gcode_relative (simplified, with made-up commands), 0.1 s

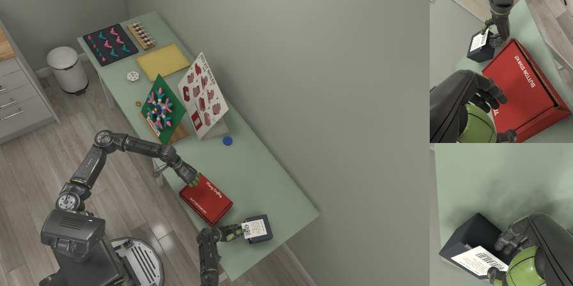R 640 -243 927, 96 -27 0, 0 0 -100, 27, tips 15 28 124, 21 68 125, 4 70 125, -12 69 122, -28 71 109. L 541 102 1005, 20 5 -98, -25 97 0, 39, tips 15 -20 124, 21 -74 125, 4 -74 125, -13 -75 122, -27 -77 109. Base. Camera 224 -346 2444, 34 34 -88, 82 -57 10

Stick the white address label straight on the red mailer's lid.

T1 G91 G1 X2.6 Y-0.8 Z0.0 A0.0 B0.0 C0.0 S25.4
T1 M100 (thumb) 0.1 -6.5 2.0
T1 M100 (index) -0.3 3.6 0.2
T2 G91 G1 X0.0 Y0.0 Z0.0 A0.0 B0.0 C0.0 S39.6
